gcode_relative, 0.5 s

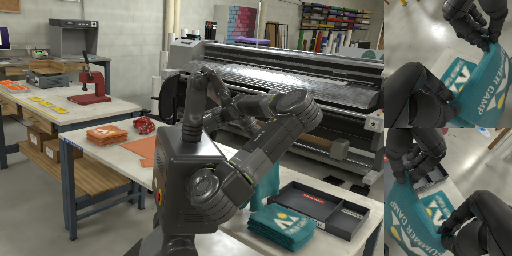R 304 132 293, -2 14 -99, 90 -44 -8, 0, tips 7 36 124, 21 48 125, 4 55 127, -13 47 122, -27 49 110. L 404 201 284, -12 7 -99, -7 99 8, 0, tips 20 -39 124, 21 -55 127, 3 -52 125, -13 -47 121, -28 -49 109. Base. Camera -230 -948 778, 23 92 -31, 97 -23 6

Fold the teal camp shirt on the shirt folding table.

T1 G91 G1 X17.0 Y-23.5 Z-35.4 A4.0 B2.9 C0.0 S0.0
T2 G91 G1 X14.7 Y-24.6 Z-34.9 A3.9 B2.8 C0.2 S0.0
